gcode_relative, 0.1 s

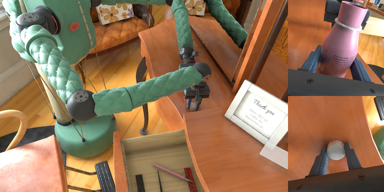R 894 -142 15, 0 0 -100, -87 -49 0, 34. L 854 -38 58, 44 -88 -21, -89 -45 0, 55. Camera 989 -932 841, -29 64 -71, 91 42 1

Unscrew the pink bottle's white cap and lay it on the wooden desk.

T1 G91 G1 X0.0 Y0.2 Z-0.3 A0.0 B0.0 C0.0 S56.0
T2 G91 G1 X0.0 Y0.0 Z0.0 A0.0 B0.0 C0.0 S44.8
